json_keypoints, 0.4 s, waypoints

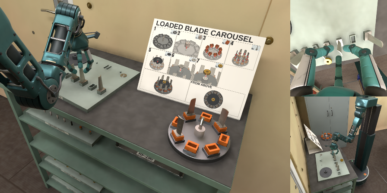R 485 65 93, 0 0 -100, -88 -48 0, 30, tips 0 -24 153, 20 12 152, -20 11 153. Base. Camera -165 -396 523, 77 22 -59, 30 -95 4
{"arm": {"points": [485.0, 64.8, 213.3, 507.2, 77.0, 93.4, 463.4, 53.3, 93.2], "thumb": [0.0, -23.8, 152.7], "index": [20.0, 11.6, 152.5], "middle": [-19.7, 11.4, 152.7]}, "base": [0.0, 0.0, 0.000]}

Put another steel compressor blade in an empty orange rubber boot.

{"arm": {"points": [485.2, 64.9, 213.1, 501.5, 73.9, 93.2, 469.5, 56.6, 93.0], "thumb": [0.0, -15.2, 152.7], "index": [14.8, 7.8, 152.5], "middle": [-12.7, 7.2, 152.8]}}
